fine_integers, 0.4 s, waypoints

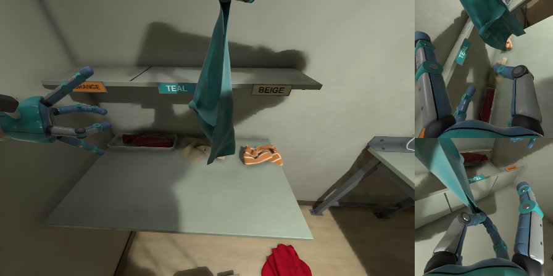R 464 -80 1320, 64 49 -59, 47 36 81, 0, tips 0 -4 121, 75 0 122, 0 4 121, -75 0 122. L 453 182 1119, 46 -84 -30, -88 -46 -5, 50, tips 0 32 123, 96 0 108, 0 -31 124, -96 0 109. Base. Head -8 40. Camera 160 -12 1282, 76 -11 -64, -14 -99 0
46433,-8035,132005,11094,22334,11352,0,0,-409,12095,7511,0,12218,0,383,12064,-7532,0,12212,45297,18217,111856,18205,-11502,13807,4967,0,3167,12325,9647,0,10836,0,-3140,12365,-9630,0,10852,0,0,0,-1402,6972

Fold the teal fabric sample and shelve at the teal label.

46409,-8068,132037,11100,22327,11358,0,0,1944,10113,7505,0,12223,0,-2787,8947,-7524,0,12218,44975,16496,111379,16284,-14407,15379,4985,0,3175,12323,9649,0,10850,0,-3063,12358,-9654,0,10847,-2,-1,0,-1405,6972
